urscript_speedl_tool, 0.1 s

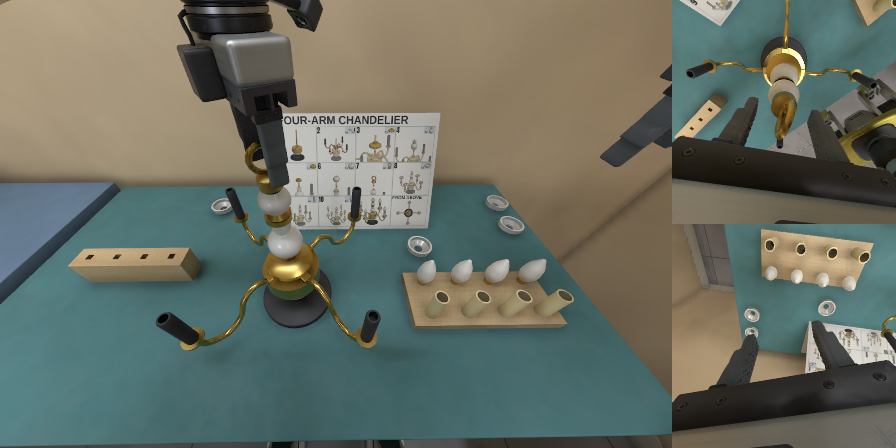R 351 120 244, 8 98 20, -94 14 -32, 64. L -85 143 242, -1 100 -1, 59 0 -81, 60. Base. Head 0 46. Camera 476, 0 72 70, 100 0 0

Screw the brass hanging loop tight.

speedl(in_tool([0.000, 0.000, 0.000, 0.00, 0.00, 0.00]), a=5) # right
rq_move(106) # right
speedl(in_tool([-0.002, -0.003, 0.002, 0.02, 0.08, -2.18]), a=5) # left
rq_move(115) # left
set_base([0.000, 0.000, 0.00])
set_head([0.00, 0.00])
